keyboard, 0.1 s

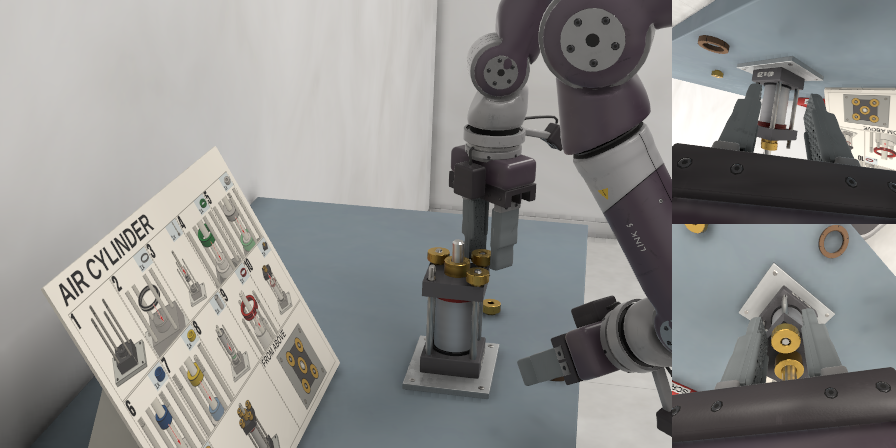R 184 491 1227, 1 100 0, 59 -1 -81, 34. L 232 553 1062, -43 58 69, -85 0 -53, 42. Base. Camera 633, 0 35 94, 100 -1 0

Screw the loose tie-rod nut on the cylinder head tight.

R> a1 w1 q13
